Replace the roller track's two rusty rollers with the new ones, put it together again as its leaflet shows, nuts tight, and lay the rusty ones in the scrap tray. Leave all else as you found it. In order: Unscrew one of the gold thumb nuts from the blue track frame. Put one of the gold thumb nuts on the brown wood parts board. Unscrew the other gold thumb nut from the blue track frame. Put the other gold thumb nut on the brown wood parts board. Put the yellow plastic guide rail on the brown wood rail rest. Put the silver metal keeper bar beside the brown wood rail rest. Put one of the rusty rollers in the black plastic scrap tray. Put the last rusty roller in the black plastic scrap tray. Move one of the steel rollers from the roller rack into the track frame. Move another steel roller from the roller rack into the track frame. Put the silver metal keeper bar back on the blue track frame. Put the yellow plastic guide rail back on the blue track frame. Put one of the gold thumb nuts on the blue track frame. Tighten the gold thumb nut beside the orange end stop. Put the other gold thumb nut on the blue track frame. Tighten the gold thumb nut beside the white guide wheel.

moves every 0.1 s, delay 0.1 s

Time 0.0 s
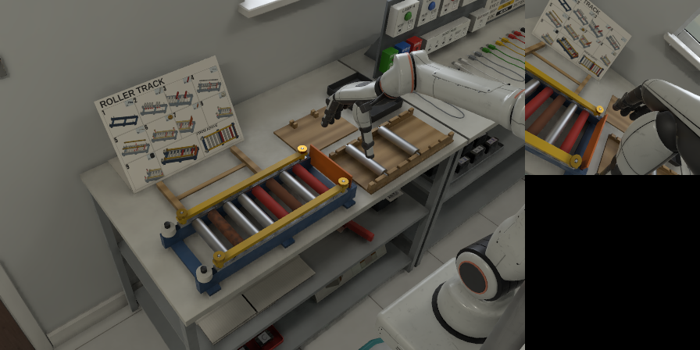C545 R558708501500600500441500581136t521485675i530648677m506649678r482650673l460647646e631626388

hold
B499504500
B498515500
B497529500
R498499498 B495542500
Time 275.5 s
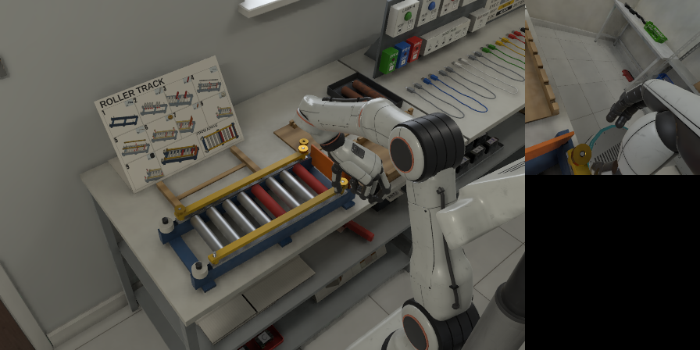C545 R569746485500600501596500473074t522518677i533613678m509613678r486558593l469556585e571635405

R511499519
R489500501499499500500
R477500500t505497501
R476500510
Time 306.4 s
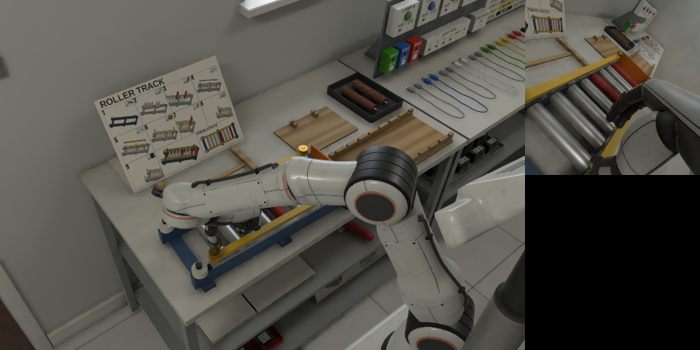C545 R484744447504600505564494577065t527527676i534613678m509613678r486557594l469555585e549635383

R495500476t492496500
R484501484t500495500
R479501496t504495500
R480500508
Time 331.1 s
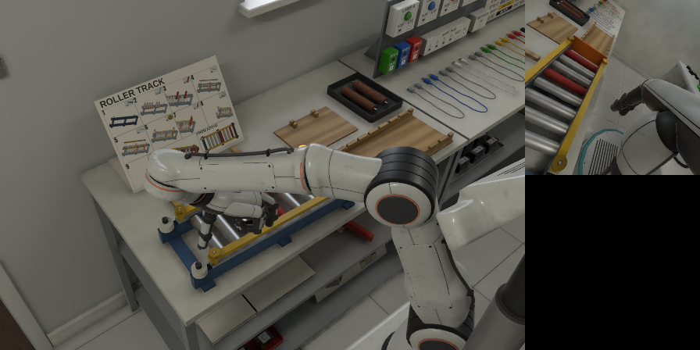C545 R487720430500600500588500547136t521484675i533644678m509649678r486557594l469555584e555632379

hold
hold
hold
hold
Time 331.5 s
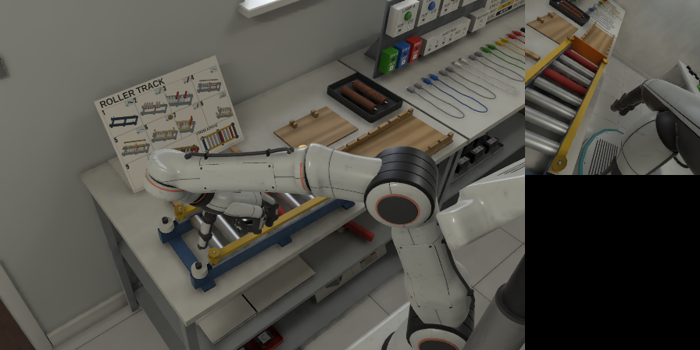C545 R487720430500600500588500547136t521484675i533644678m509649678r486557594l469555584e555632379

hold
hold
hold
hold
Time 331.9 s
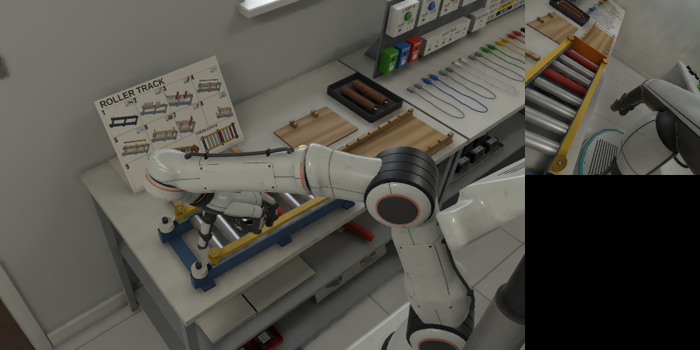C545 R487720430500600500588500547136t521484675i533644678m509649678r486557594l469555584e555632379

done
